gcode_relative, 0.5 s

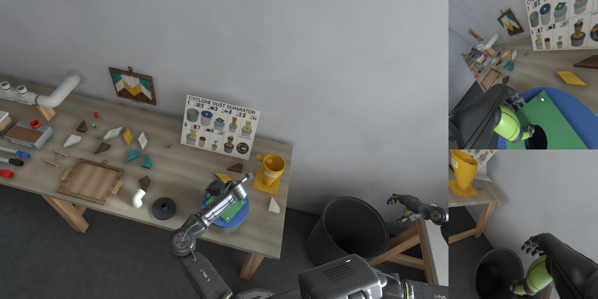R 276 -583 248, 3 -1 -100, 99 -16 3, 67, tips 15 6 125, 21 88 126, 4 88 125, -12 89 122, -28 91 109. L 576 139 172, -2 1 -100, -86 -51 2, 41, tips 15 -17 124, 21 -73 126, 4 -73 125, -12 -72 122, -28 -70 110. Base. Camera 21 362 1314, 56 -23 -80, -28 -96 7

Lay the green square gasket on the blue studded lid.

T2 G91 G1 X0.0 Y0.0 Z0.0 A0.0 B0.0 C0.0 S57.0
T2 M100 (thumb) 0.2 8.5 0.1
T2 M100 (index) 0.0 -11.1 0.3
T2 M100 (middle) 0.0 -10.4 0.2
T2 M100 (ring) -0.1 -12.4 0.2
T2 M100 (little) -0.1 -15.5 0.0
